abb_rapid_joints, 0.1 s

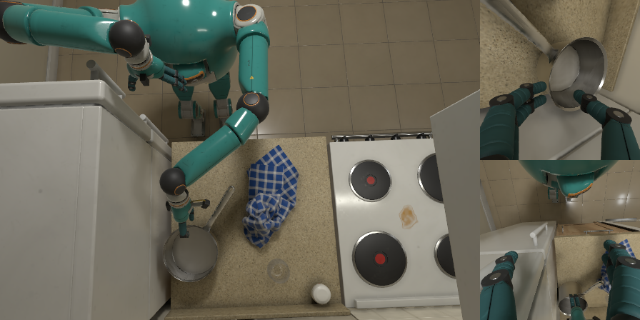R joints 164 56 -94 101 -34 94 167, 301 -43 336, 0 0 -100, 0 100 0, 126, tips 0 -75 146, 12 74 147, -12 74 147. L joints 120 30 -81 56 -98 76 54, 695 7 153, 49 -1 -87, 87 0 49, 41, tips 0 29 146, 12 -28 146, -12 -28 147. Torso joints 442. Camera 684 184 1152, -19 0 -98, 4 100 -1
T_ROB_R: MoveAbsJ [163.9,56.1,-93.9,101.3,-34.5,94.5,166.9], vmax, fine, tool0;
T_ROB_R: g_MoveTo 126.1;
T_ROB_R: Set_thumb [0.0,-74.9,145.6];
T_ROB_R: Set_index [11.5,73.6,146.7];
T_ROB_R: Set_middle [-11.5,73.6,146.7];
T_ROB_L: MoveAbsJ [120.5,29.8,-81.0,55.9,-98.4,76.0,54.2], vmax, fine, tool0;
T_ROB_L: g_MoveTo 40.5;
T_ROB_L: Set_thumb [0.0,29.3,145.5];
T_ROB_L: Set_index [11.5,-28.1,146.3];
T_ROB_L: Set_middle [-11.5,-28.5,146.7];
Set_torso [442.1];

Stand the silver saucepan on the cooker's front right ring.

T_ROB_R: MoveAbsJ [163.9,56.1,-93.9,101.2,-34.5,94.5,166.8], vmax, fine, tool0;
T_ROB_L: MoveAbsJ [119.7,30.0,-81.3,56.7,-98.9,75.3,54.8], vmax, fine, tool0;
T_ROB_L: g_MoveTo 40.9;
T_ROB_L: Set_thumb [0.0,29.8,145.0];
T_ROB_L: Set_index [11.5,-28.0,146.3];
T_ROB_L: Set_middle [-11.5,-29.1,146.5];
